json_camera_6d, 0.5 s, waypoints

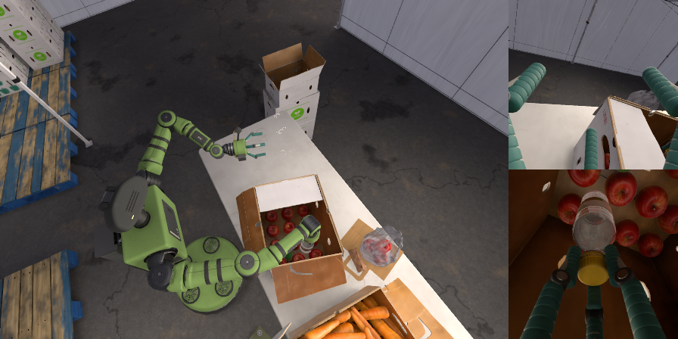R 258 322 1158, 18 46 87, -91 -26 32, 30. L 49 -122 1173, 99 -16 -1, 1 12 -99, 102. Camera 1455, -10 -50 -86
{"right": {"position": [0.258, 0.322, 1.158], "rotation": [-0.379, 0.847, -0.373, -0.909, -0.264, 0.323], "gripper": 0.030}, "left": {"position": [0.049, -0.122, 1.173], "rotation": [-0.162, -0.979, -0.121, 0.005, 0.122, -0.992], "gripper": 0.102}}

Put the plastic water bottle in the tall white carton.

{"right": {"position": [0.258, 0.330, 1.168], "rotation": [-0.386, 0.845, -0.371, -0.906, -0.271, 0.326], "gripper": 0.000}, "left": {"position": [0.049, -0.122, 1.173], "rotation": [-0.163, -0.979, -0.122, 0.005, 0.122, -0.992], "gripper": 0.102}}
